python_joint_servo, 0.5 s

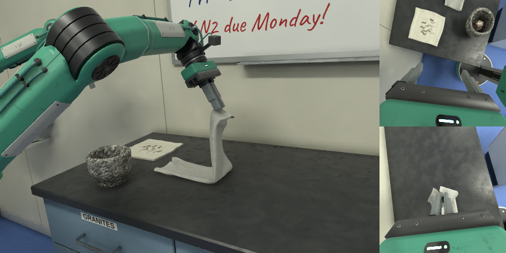R joints -33 139 29 73 103 -95 -80, 618 -562 1063, -2 -49 -87, -100 4 1, 7. L joints 118 15 -86 69 -60 93 -25, 620 -18 1106, 2 -31 -95, -100 -8 0, 100. Torso joints 428. Camera -113 -935 1228, 81 52 -26, 52 -85 -8
right.servo_j([-0.569, 2.424, 0.513, 1.281, 1.798, -1.664, -1.388])
right.gripper.move(0.007)
left.servo_j([2.062, 0.260, -1.498, 1.196, -1.040, 1.630, -0.436])
left.gripper.move(0.100)
torso.move(0.428)

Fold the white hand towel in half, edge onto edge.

right.servo_j([-0.709, 2.484, 0.638, 1.537, 1.621, -1.727, -1.028])
right.gripper.move(0.005)
